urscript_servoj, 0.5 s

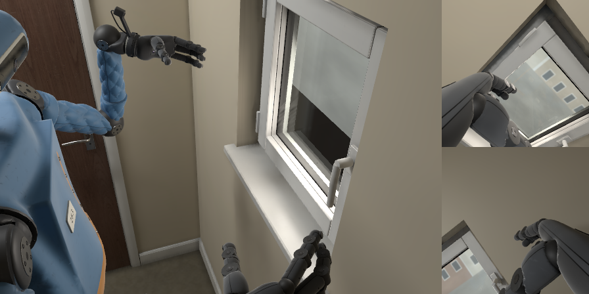R joints 0 49 49 124 -88 53 -122, 402 -416 1650, 53 84 -10, 82 -48 30, 96, tips 17 -13 122, 29 106 124, 6 107 125, -18 107 121. L joints 43 29 11 136 55 -94 102, 452 230 1650, 44 -88 -16, -88 -46 13, 96, tips 17 13 122, 29 -106 124, 6 -107 125, -18 -107 121. Torso joints 730. Camera 232 -714 2060, 26 77 -59, 95 -32 0
servoj([-0.0078, 0.8633, 0.8486, 2.1609, -1.5283, 0.9213, -2.1323]) # right
rq_move(0) # right
set_thumb([0.017, -0.013, 0.122]) # right
set_index([0.029, 0.106, 0.124]) # right
set_middle([0.006, 0.107, 0.125]) # right
set_ring([-0.018, 0.107, 0.121]) # right
servoj([0.7420, 0.5021, 0.1853, 2.3700, 0.9561, -1.6393, 1.7738]) # left
rq_move(0) # left
set_thumb([0.017, 0.013, 0.122]) # left
set_index([0.029, -0.106, 0.124]) # left
set_middle([0.006, -0.107, 0.125]) # left
set_ring([-0.018, -0.107, 0.121]) # left
set_torso([0.730])

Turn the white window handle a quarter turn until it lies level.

servoj([0.6802, 0.3829, -0.0446, 2.4068, 0.6449, -1.5356, 1.8197]) # left
rq_move(84) # left
set_thumb([0.017, -0.007, 0.124]) # left
set_index([0.027, -0.083, 0.125]) # left
set_middle([0.006, -0.085, 0.125]) # left
set_ring([-0.016, -0.084, 0.121]) # left
